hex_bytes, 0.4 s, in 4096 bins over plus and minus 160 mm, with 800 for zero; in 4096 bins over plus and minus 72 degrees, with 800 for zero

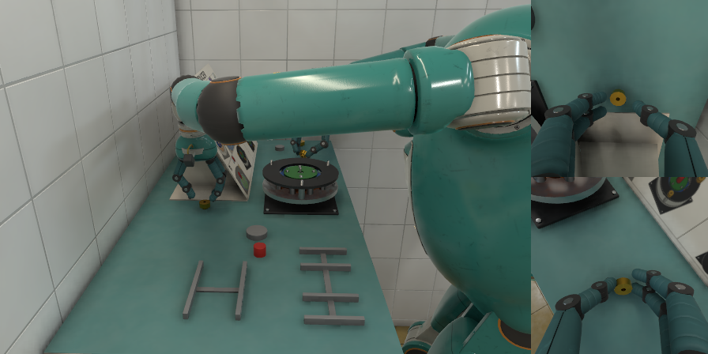R 115 416 1159, -41 84 -35, -82 -18 54, 19, tips 0 -12 145, 12 25 147, -12 22 149. L -146 412 872, 5 100 8, -99 4 11, 35, tips 0 27 145, 12 -25 147, -12 -26 146. Base. Camera 452, 0 39 92, 100 0 0

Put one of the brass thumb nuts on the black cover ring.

81080481787C65E7F3F78800800800800800800800800800800800800800800800B7A800800800800800800800800800800800800
